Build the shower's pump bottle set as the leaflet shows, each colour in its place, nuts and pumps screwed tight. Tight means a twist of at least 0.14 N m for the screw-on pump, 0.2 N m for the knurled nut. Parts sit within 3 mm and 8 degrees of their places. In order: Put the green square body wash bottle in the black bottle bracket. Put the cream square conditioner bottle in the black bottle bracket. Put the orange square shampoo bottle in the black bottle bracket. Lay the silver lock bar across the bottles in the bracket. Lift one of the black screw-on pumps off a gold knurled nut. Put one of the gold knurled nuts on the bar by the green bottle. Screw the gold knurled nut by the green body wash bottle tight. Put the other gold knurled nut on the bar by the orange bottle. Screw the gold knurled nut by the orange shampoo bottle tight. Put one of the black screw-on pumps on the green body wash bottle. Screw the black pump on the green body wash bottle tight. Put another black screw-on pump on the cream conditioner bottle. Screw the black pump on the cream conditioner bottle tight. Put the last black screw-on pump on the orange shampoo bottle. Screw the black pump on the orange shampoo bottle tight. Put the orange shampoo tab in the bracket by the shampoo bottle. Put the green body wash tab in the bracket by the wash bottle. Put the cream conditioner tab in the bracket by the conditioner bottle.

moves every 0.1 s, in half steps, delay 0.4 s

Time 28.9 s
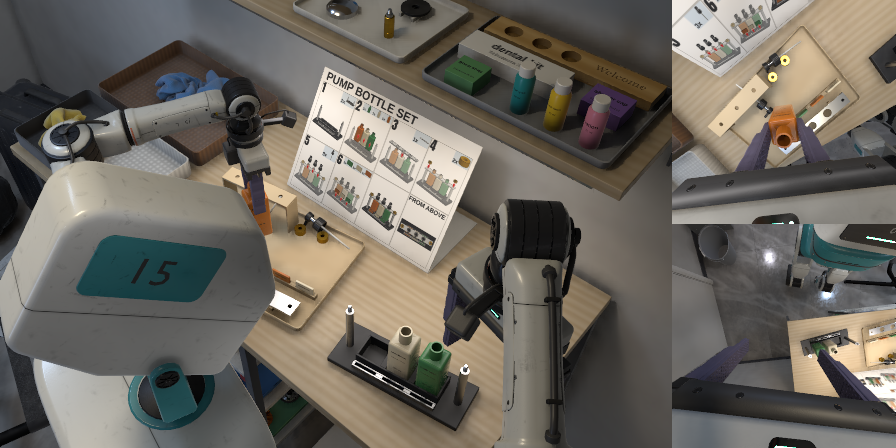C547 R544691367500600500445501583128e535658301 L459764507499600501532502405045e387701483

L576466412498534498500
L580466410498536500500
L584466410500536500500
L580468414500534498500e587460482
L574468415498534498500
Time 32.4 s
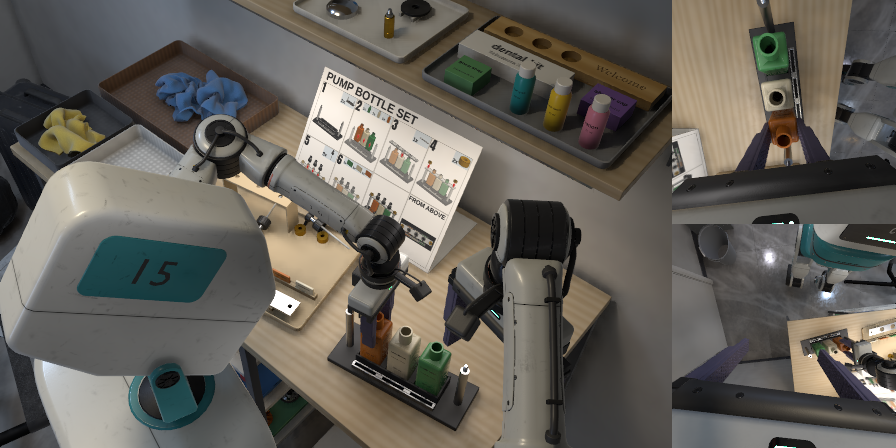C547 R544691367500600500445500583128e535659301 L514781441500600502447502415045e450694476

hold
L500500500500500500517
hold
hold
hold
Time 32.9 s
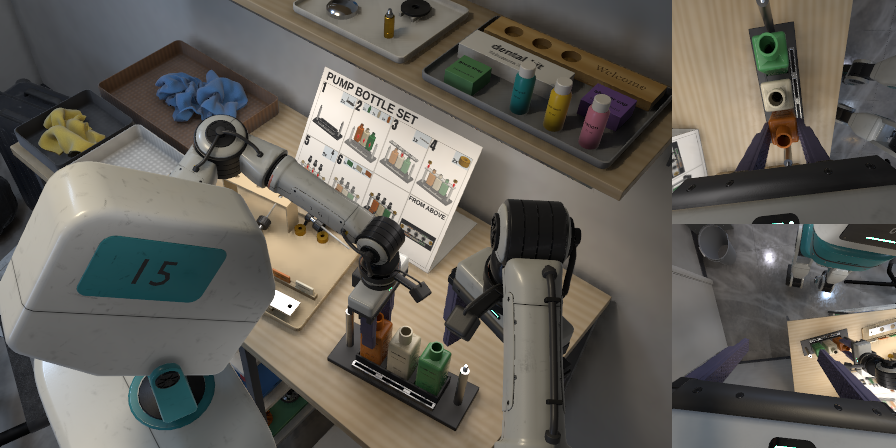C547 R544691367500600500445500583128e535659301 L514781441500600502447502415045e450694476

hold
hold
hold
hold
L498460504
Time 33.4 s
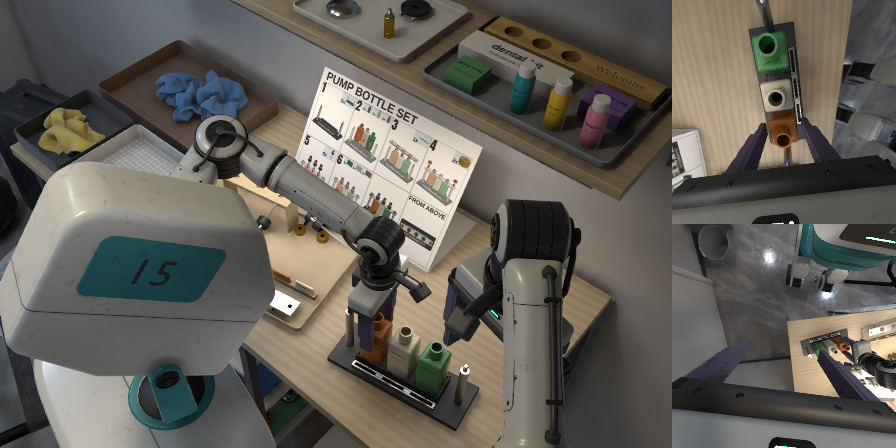C547 R544691367500600500445500583128e535659301 L514781441500600502447502415062e450694476

L487428511500500500495e476462503
L459442530
L426476548
L407506562498500500505
L401524565498500502490
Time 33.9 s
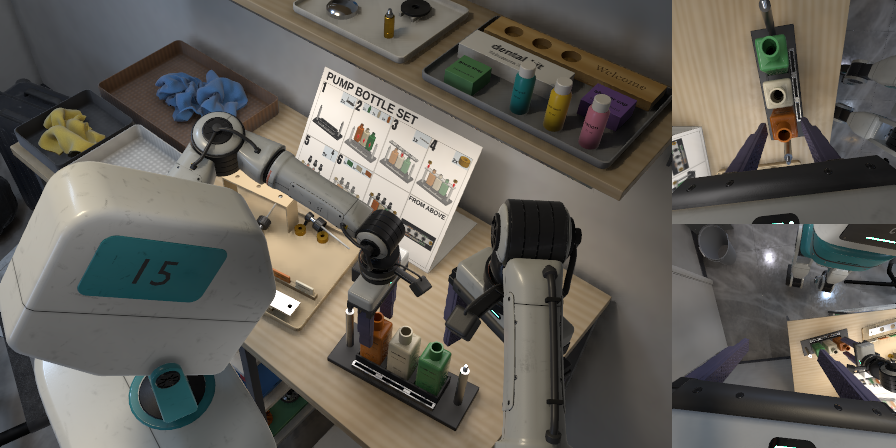C547 R544691367500600500445500583128e535658301 L513772442501600502447502415062e447690476

L397530561500500502495
L395532561e385526515
L399534563500500502500
L401534565500500502496
L403534567
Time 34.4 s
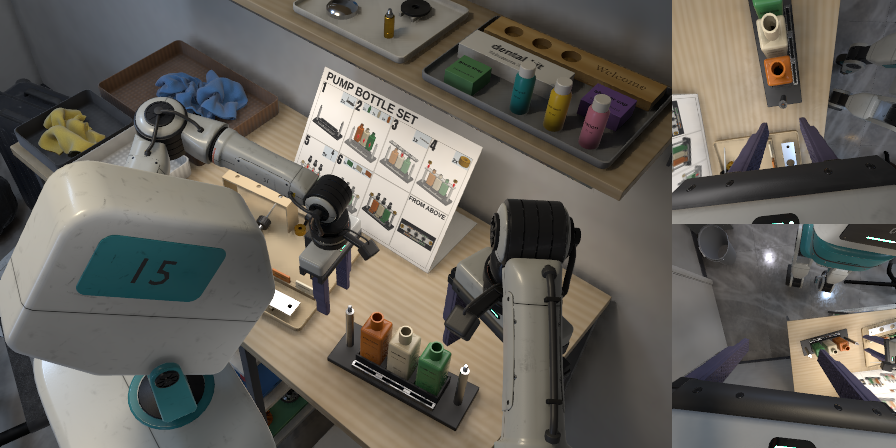C547 R544691368500600500445500583128e535659300 L489774458501600502447502415057e419694486

L403532565500498502500
L405530558500498504505
L413528552
L436528539
L461528524
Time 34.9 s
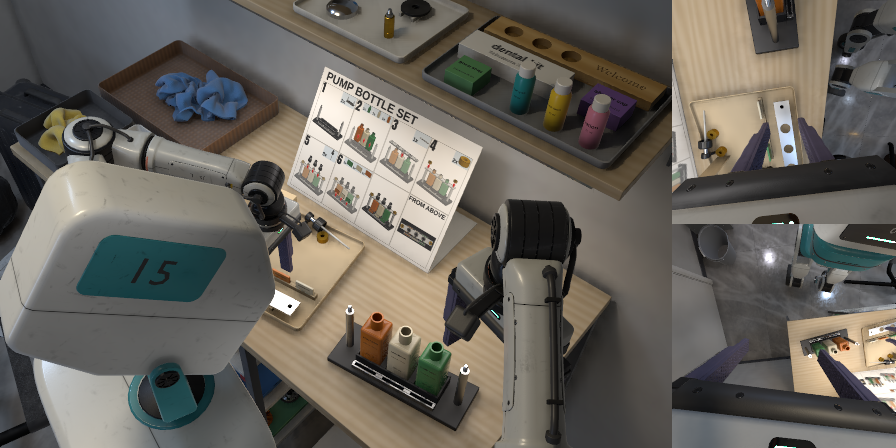C547 R544691367500600500445500583128e535658300 L461783477501600501447501415047e386705483

L483530511
L496532504
L502522500
hold
hold
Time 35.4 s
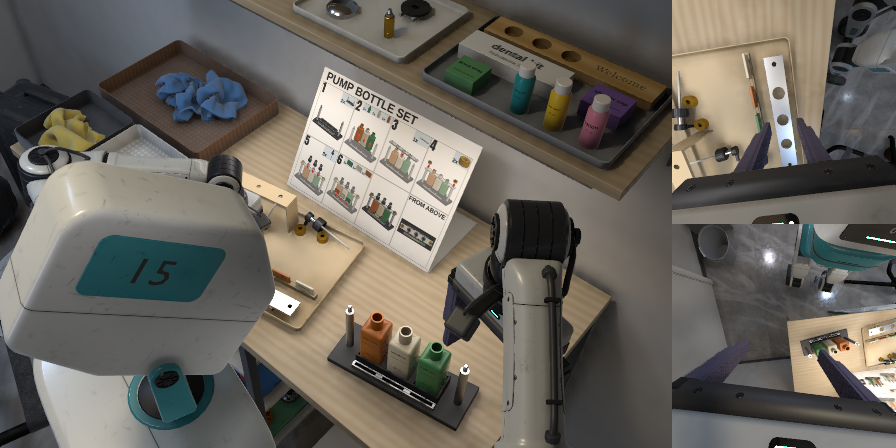C547 R544691367500600500445500583128e535658300 L446791486500600501448501415047e373712477

L500500500
hold
hold
hold
L500524504500500498500
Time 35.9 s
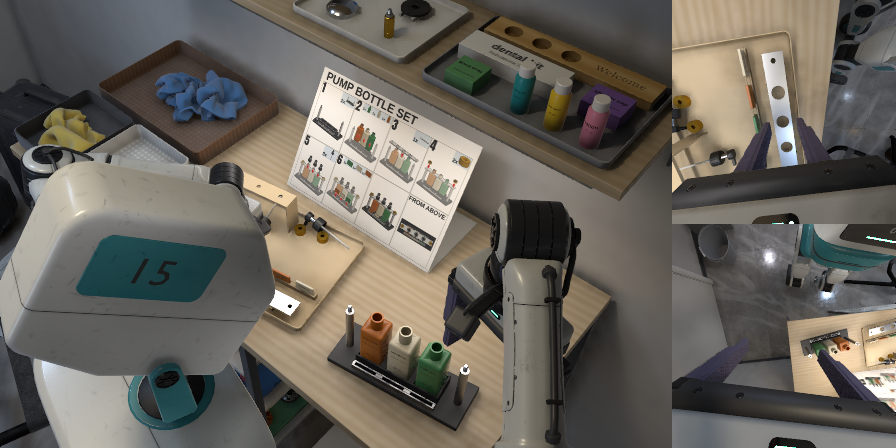C547 R544691367500600500445500583128e535658300 L446794486500600501448501415047e373711478

L502546506
L502538504
L502516502
L500504500
hold
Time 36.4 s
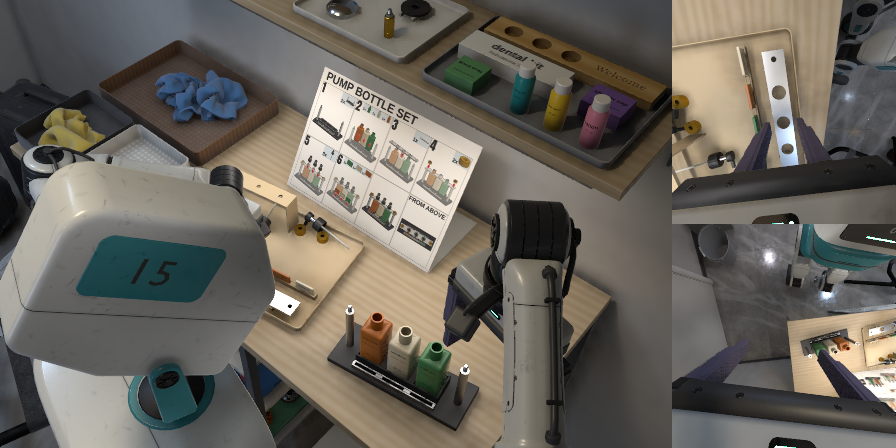C547 R544691367500600500445500583128e535658300 L446799487500600501448501415047e374712478

L500500500500500500481
hold
L500500500
hold
hold
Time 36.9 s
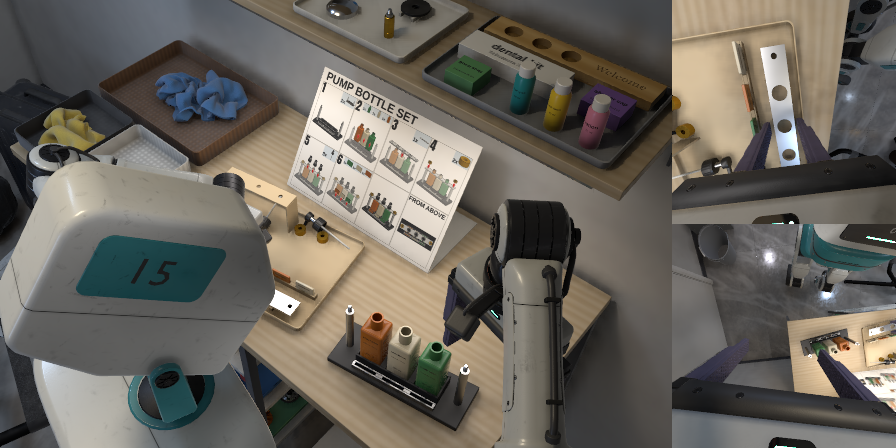C547 R544691367500600500445500583128e535658300 L446801487501600501448501415047e375712479

hold
L498452500
L498404498
L510380490
L529376479
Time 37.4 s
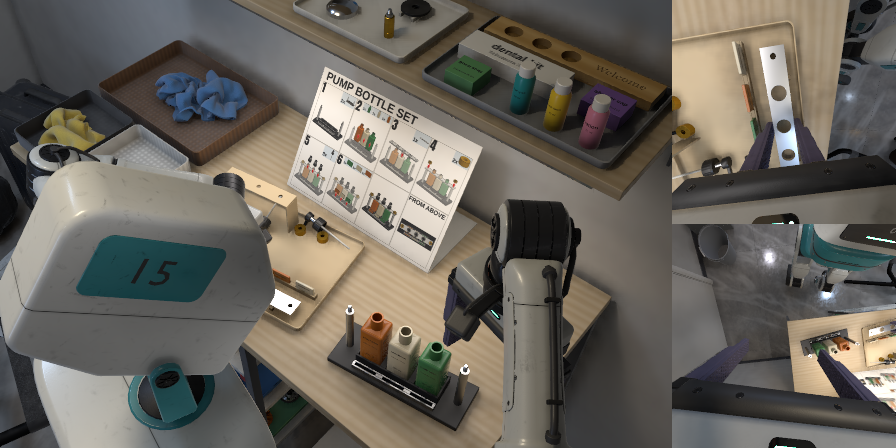C547 R544691367500600500445500583128e535658300 L446801487500600501448501415037e375712479

L558394461502502500500
L585420444504502498500
L599446435506500496500e596444535
L607466431506500494500e607440527
L610476429504502494500e617446518
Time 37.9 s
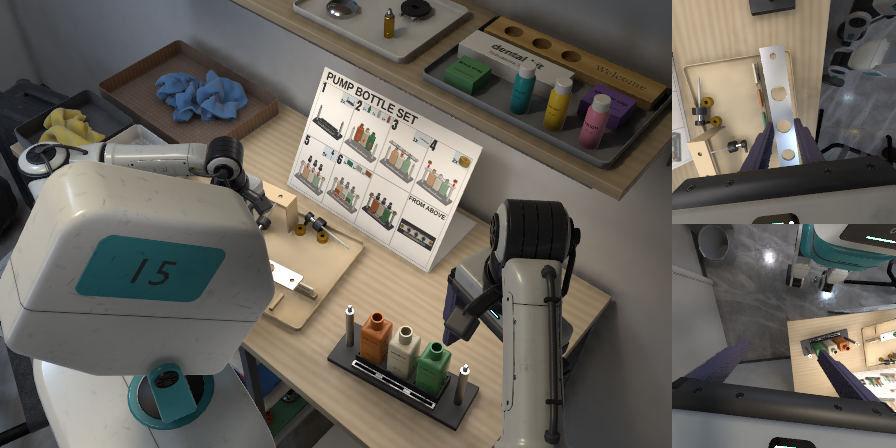C547 R544691367500600500445501583128e535658300 L451774484501600502448502415037e374710478

L612482427504502494500e626452506
L616488427504500494500e630456494
L618490426504500494500
L618488426506500494500
L620486426506500494500
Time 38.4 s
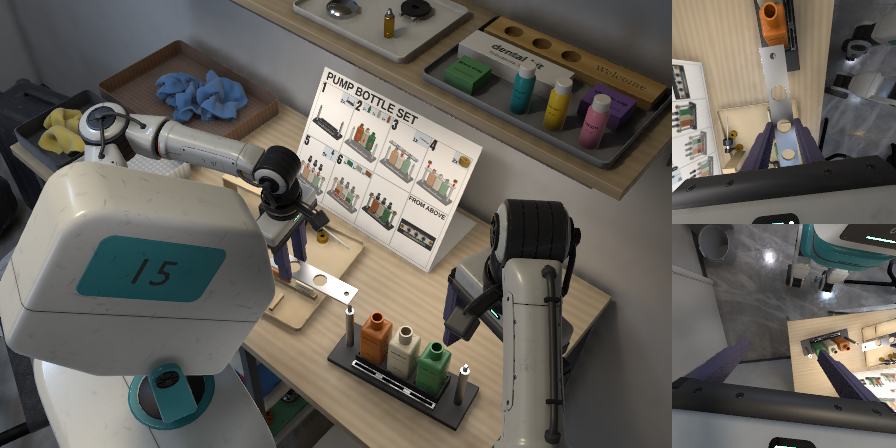C547 R544691368500600500445501583128e535659301 L482762463504600508447509416037e409693486

L616484425504502494500
L606486429504502494500e603482439
L581498448504500494500
L554510469502500494500
L527520487
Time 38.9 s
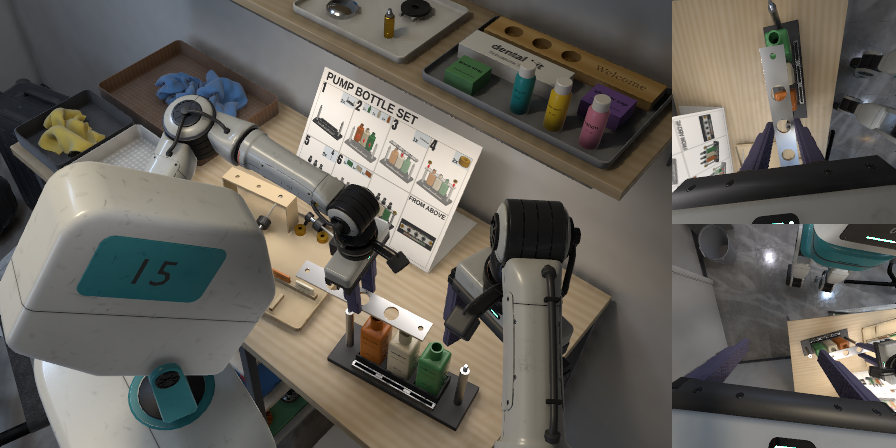C547 R544691367500600500445501583128e535658301 L514759442507599514447515416037e446685475

L510526498
L502518500
L502508498
hold
L500500500
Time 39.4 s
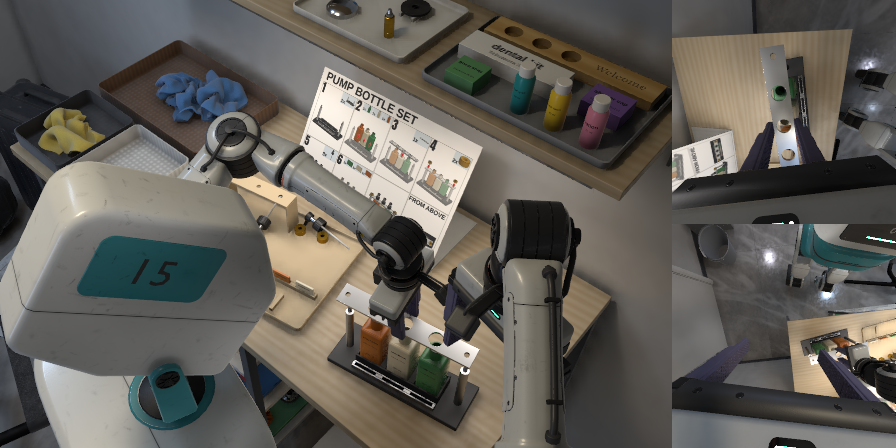C547 R544691368500600500445501583128e535658301 L526763433510598516448518417037e459686467

hold
hold
hold
L500506500
L500512500502500500500
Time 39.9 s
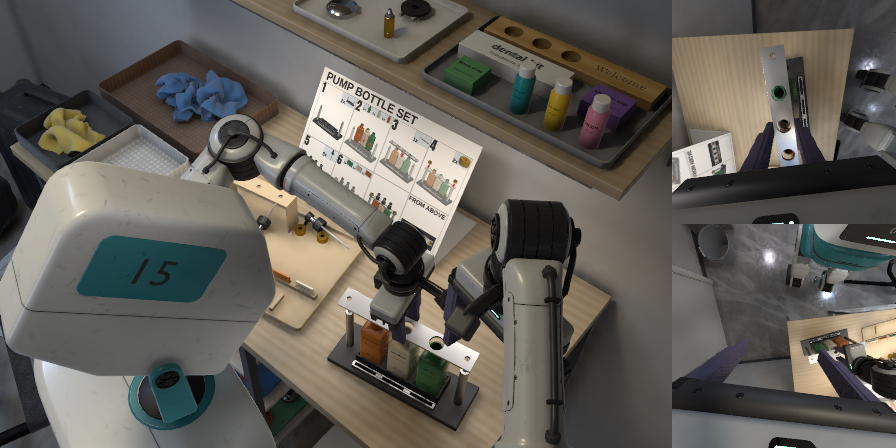C547 R544691367500600500445500583128e535659301 L527764433510598516448518417037e459687467

L500512500
L502508500
L502504504
L504502506498500502500
L502504504492500506500
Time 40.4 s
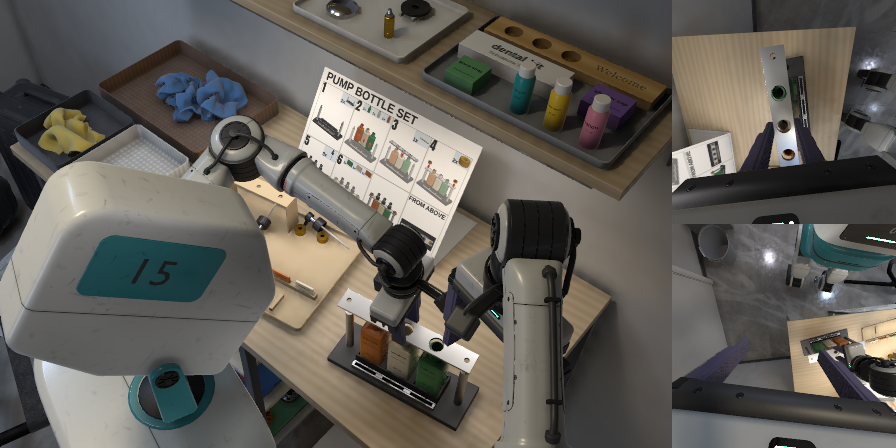C547 R544691367500600500445500583128e535659301 L527766433510598516448519417037e460687467

L498506500486500509500
L498506498483500511500
L500504498484500509500
L500502498490500506500
L500500498496500502500
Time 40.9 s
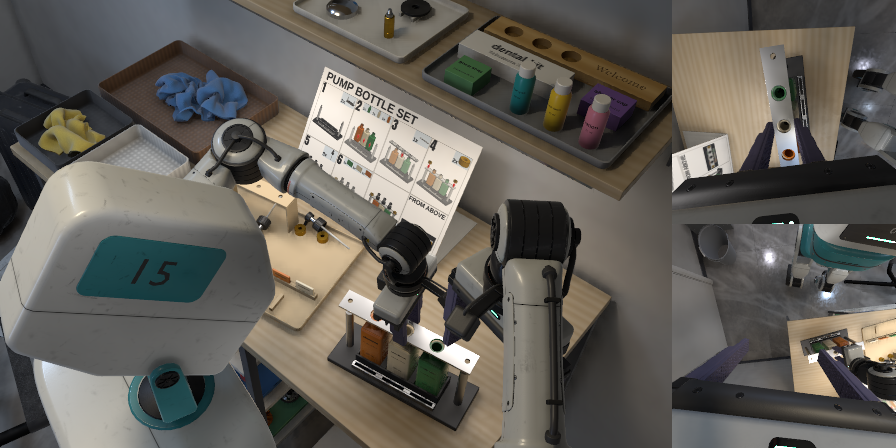C547 R544691367500600500445500583128e535659300 L527767434506599510447512416037e460690467

hold
hold
hold
hold
hold
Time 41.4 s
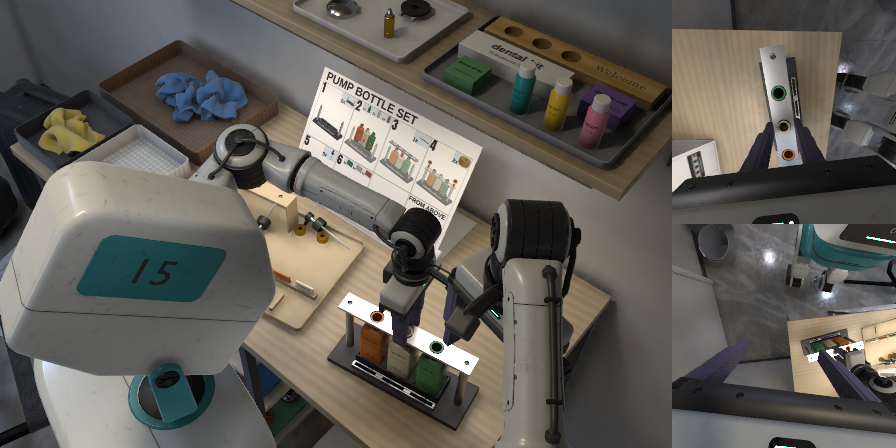C547 R544691367500600500445500583128e535659300 L527768433501600502447502415037e460693468

L500502502498500502500
L500506502
L500506502
L500504502500498500500
hold
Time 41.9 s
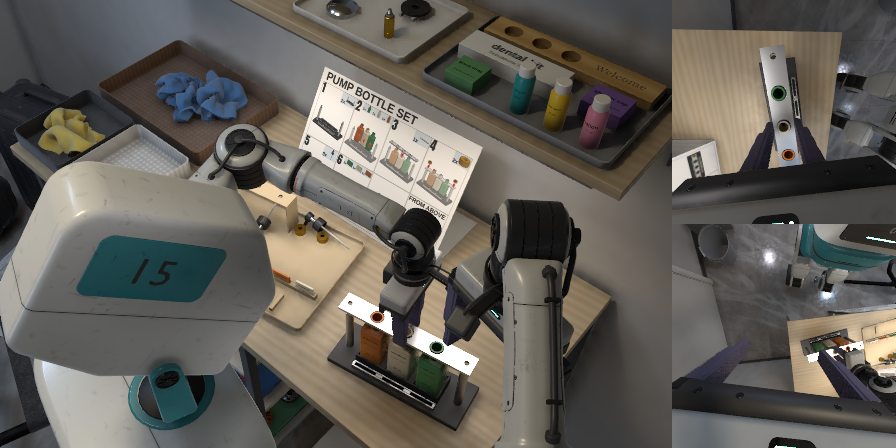C547 R544691367500600500445500583128e535659301 L527768433501600502446502416037e460693468

L500500502
L500500502
L498500500
hold
L500502498
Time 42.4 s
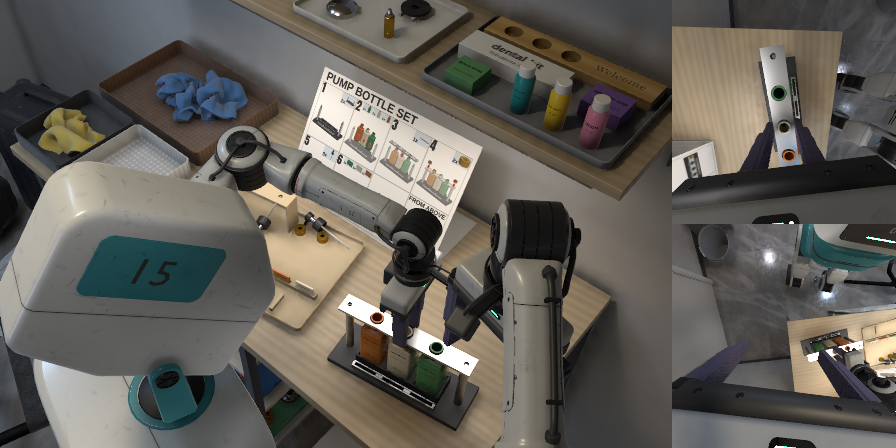C547 R544691367500600500445500583128e535659300 L527769434500600501447500415037e460694468

L500504500
L502506502
L502512502
L500518500
L500514500
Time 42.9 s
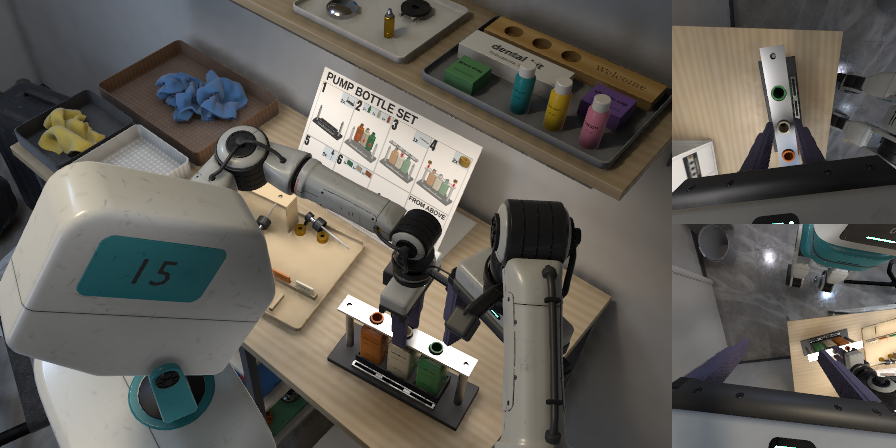C547 R544691367500600500445500583128e535659301 L527770434500600501447501415037e460694468

hold
hold
L500500500500500500514
L500500500500500500513
hold
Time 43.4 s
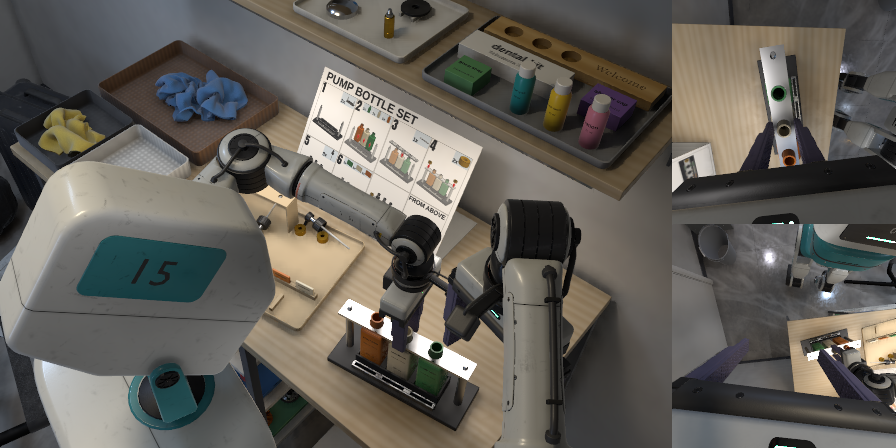C547 R544691367500600500445500583128e535658301 L527773434500600501447501415037e461695468

hold
hold
hold
hold
hold
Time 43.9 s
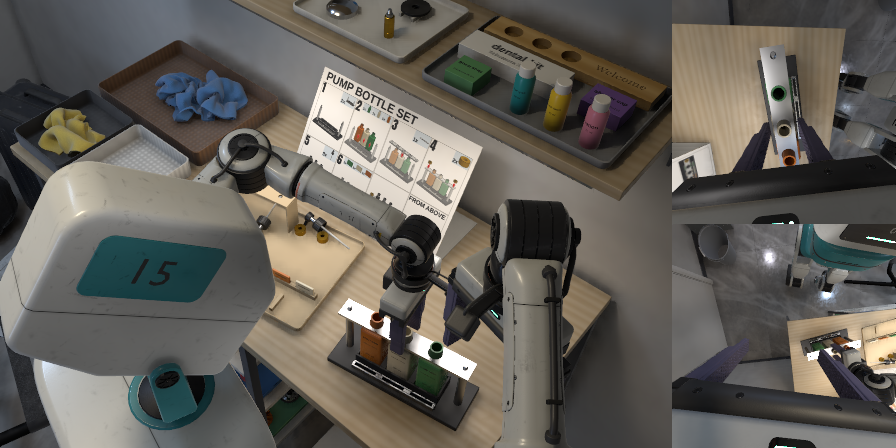C547 R544691367500600500445500583128e535659301 L527773434500600501447501415050e461695468

L498456506
L491420520
L473442555498502496500
L456486590496504494500e423498550
L445512609494504494500e407512556
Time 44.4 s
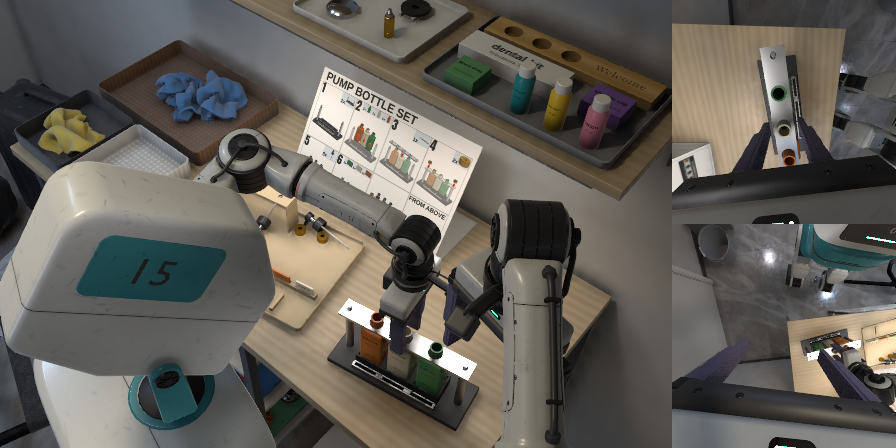C547 R544691367500600500445500583128e535659301 L527772434499600501447500415050e461695468

L442522615494504496500e408526550
L446528618496504496500e416526538
L450528618496504494505
L448526616496504494500
L444524613496504496500
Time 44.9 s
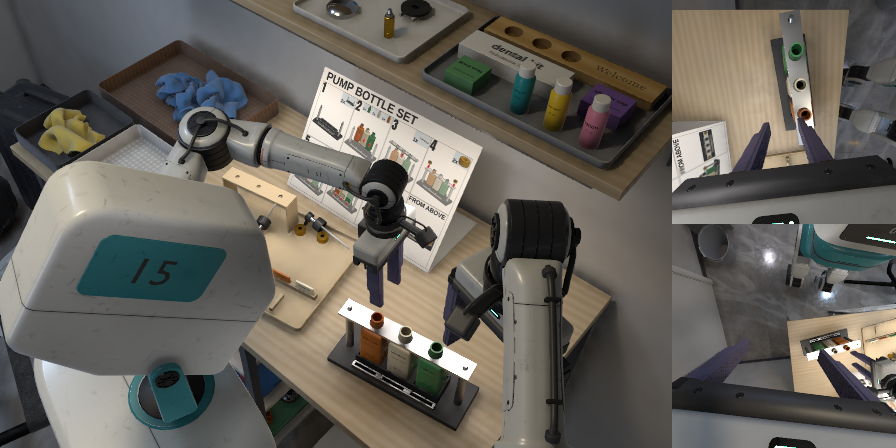C547 R544691368500600500445500583128e535659301 L515764458505600497444500417050e439694481

L447526612496504494500
L448528614496504494497
L444528617496504494500
L438528617496504494500
L440528613498502494500e488512501
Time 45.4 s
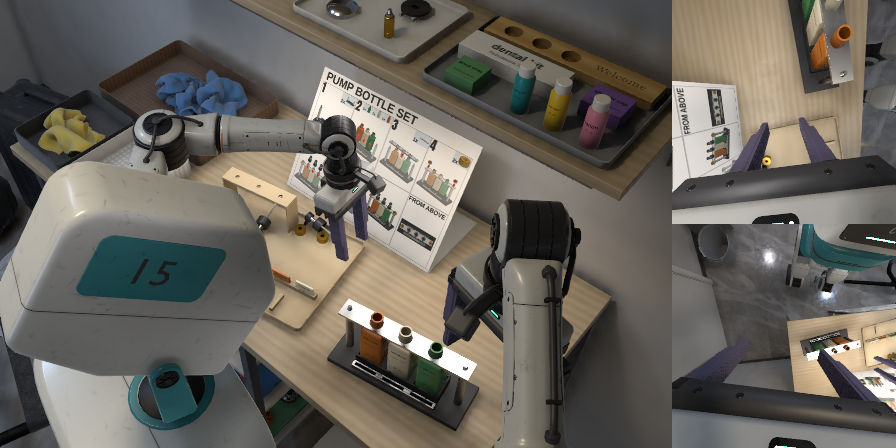C547 R544691367500600500445500583128e535659300 L502771488510599492441500419055e423700486

L447526604498502494500
L460526578500504496500
L474528549500502498500
L491530522
L502530504502500500500
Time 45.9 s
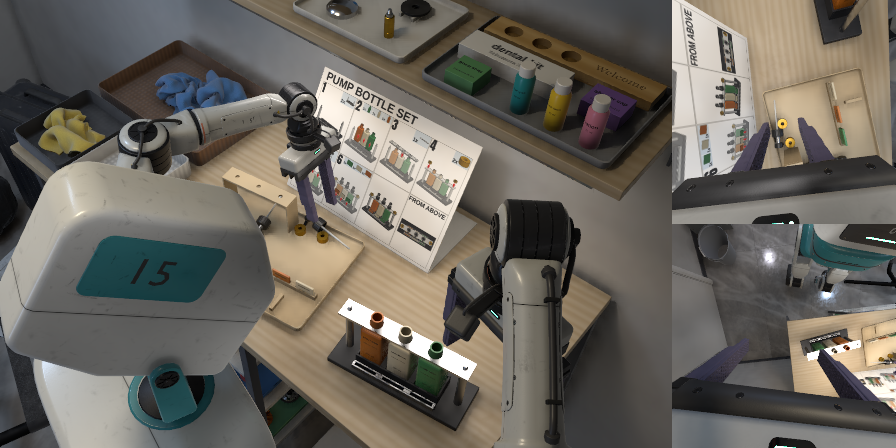C547 R544691367500600500445500583128e535659301 L485779523517598487439500421052e415707488

L504520496
L504510498
hold
hold
hold
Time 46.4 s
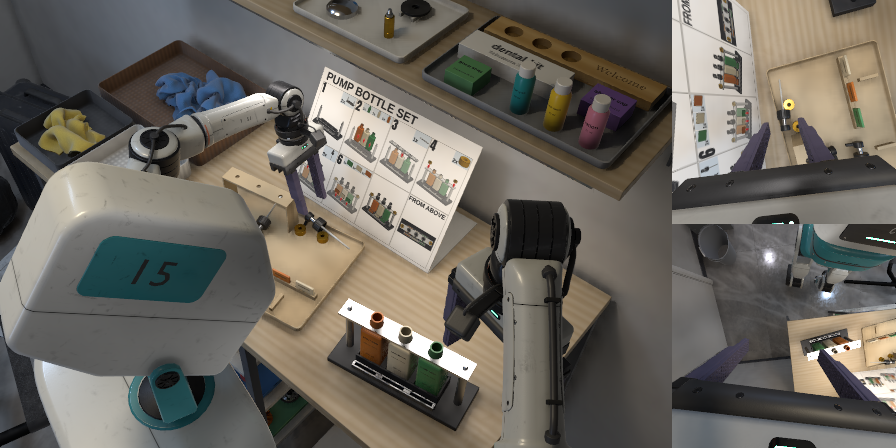C547 R544691367500600500445500583128e535659301 L482787529518597486438500422052e417711488

hold
hold
L504526494
L511554488500502498500
L511560488
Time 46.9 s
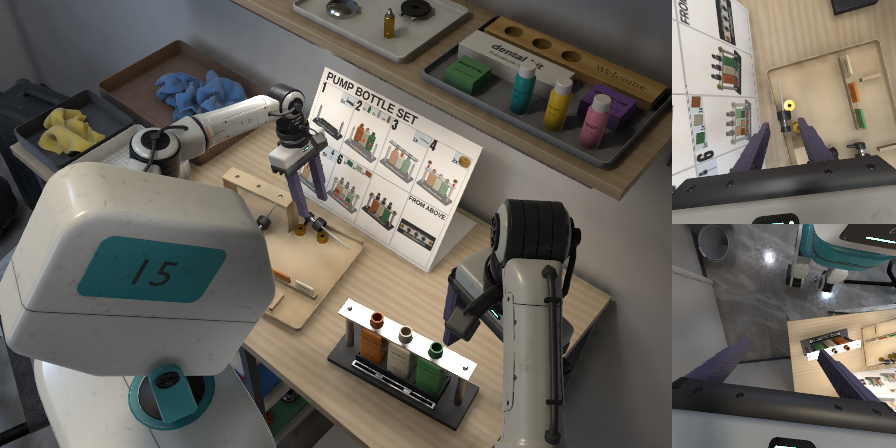C547 R544691367500600500445500583128e535659301 L482787529518598487438501422052e417711488

L506548492
L504528494
L504512496
hold
hold
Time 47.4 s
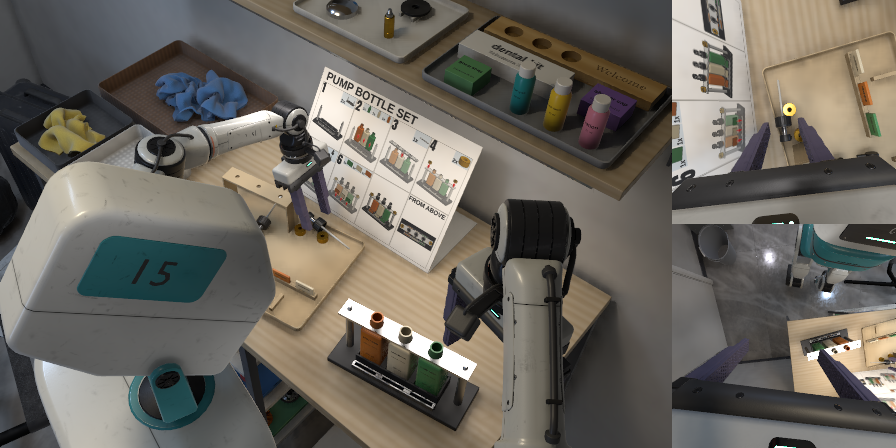C547 R544691368500600500445500583128e535659301 L484799527518597487437501422052e419716487

L500500500500500500473
hold
hold
hold
hold
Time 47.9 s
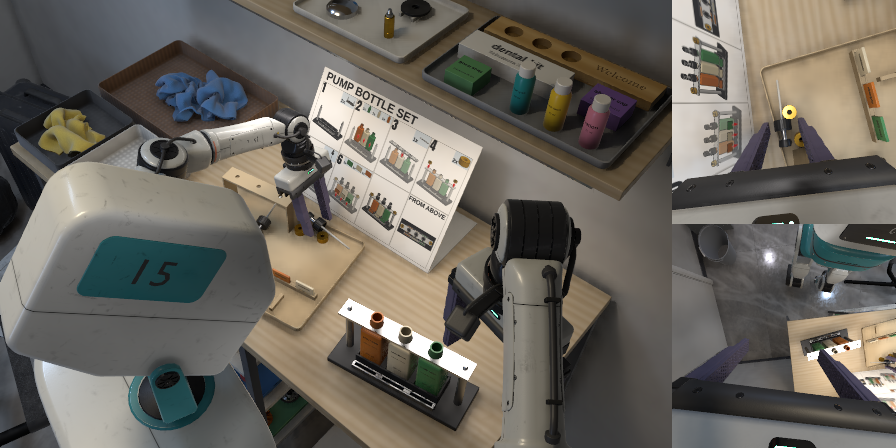C547 R544691367500600500445500583128e535659301 L485801526518597487437501422052e419717487

hold
hold
L500500500500500500493
L500500500500500500504
hold
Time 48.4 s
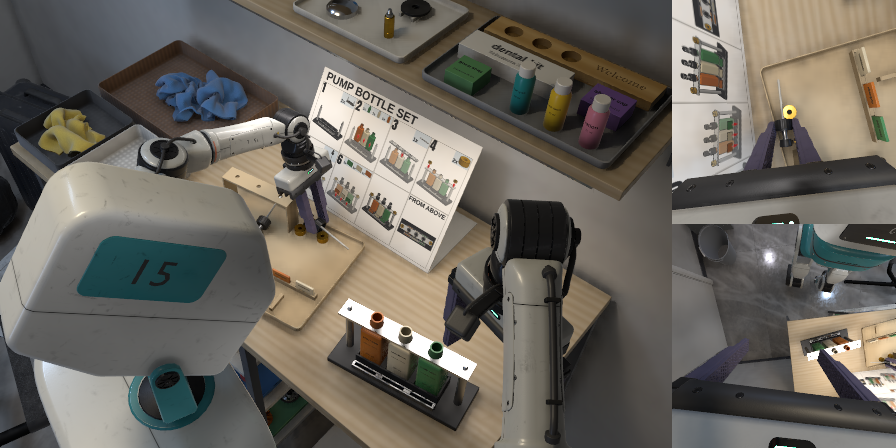C547 R544691367500600500445500583128e535659301 L485801526518597487437501422031e419717487

hold
hold
hold
hold
hold
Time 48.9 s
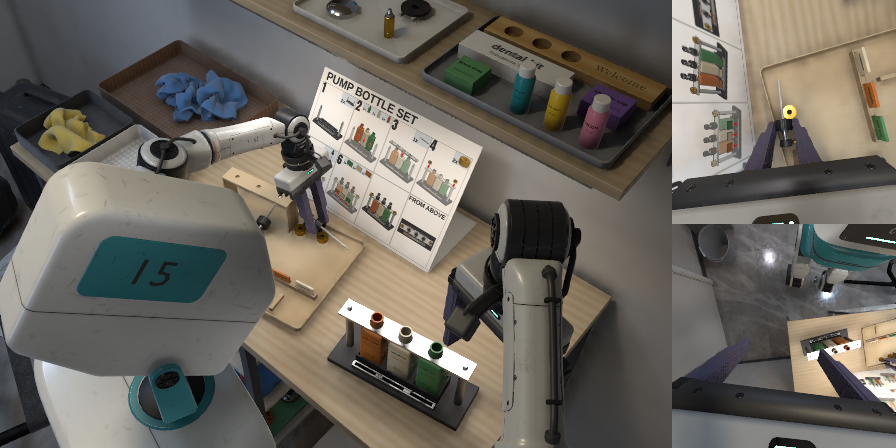C547 R544691367500600500445500583128e535659301 L485801526518597487437501422031e419717487

L500458500
L498414500
L490394502
L482394503504502502500
L471414511519506513500
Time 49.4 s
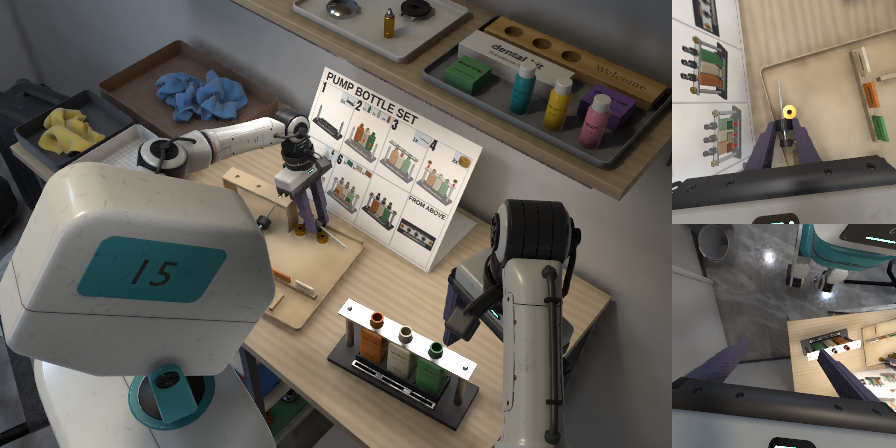C547 R544691368500600500445501583128e535659301 L485797526518597487437501422031e418715487

L463436518539510524500e470452497
L457450522550514534500e476458495
L451456524556516539500
L445462525556518543500
L441464525556516547500
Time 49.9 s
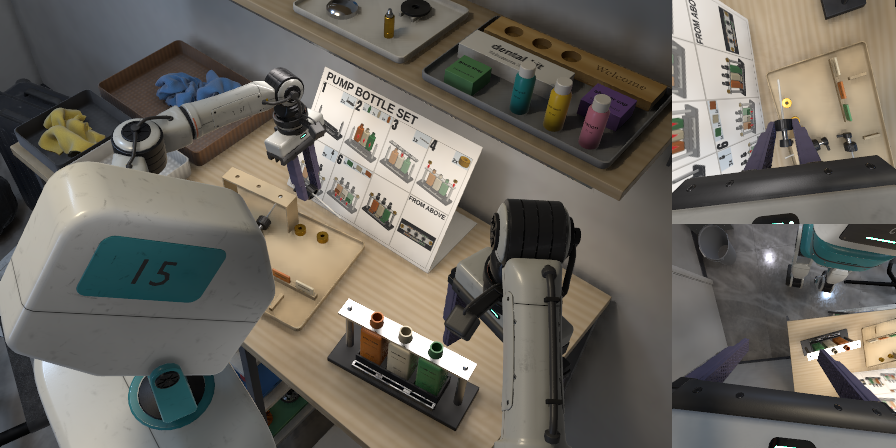C547 R544691368500600500445501583128e535659301 L479772529510600503433508426031e410703487

L441464527554514549500
L443464525552512549500
L447464523546508544500
L455466520540506540500
L465474514530504534500e514496501
